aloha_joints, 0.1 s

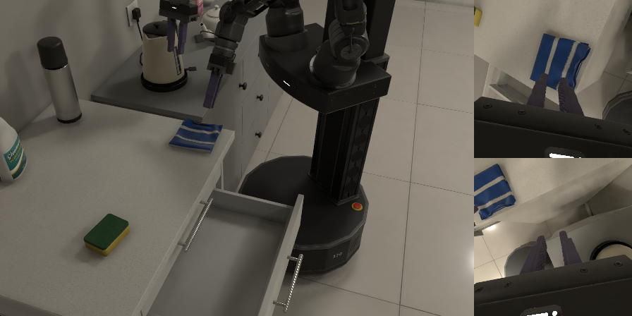R joints -11 17 11 103 -22 55 -4, 520 -70 1082, 21 15 -97, 57 -82 0, 26. L joints -24 17 -1 125 -68 48 31, 509 155 1008, 46 28 -84, -52 -69 -51, 22. Torso joints 592. Camera 963 1243 1807, -34 -68 -65, -89 45 0
[-0.415, 0.288, -0.010, 2.188, -1.195, 0.835, 0.547, 0.20, -0.192, 0.288, 0.193, 1.799, -0.384, 0.961, -0.063, 0.23, 0.592]

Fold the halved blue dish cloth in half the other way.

[-0.308, 0.189, -0.004, 2.138, -0.930, 0.814, 0.261, 0.20, -0.192, 0.288, 0.193, 1.799, -0.385, 0.961, -0.062, 0.23, 0.592]
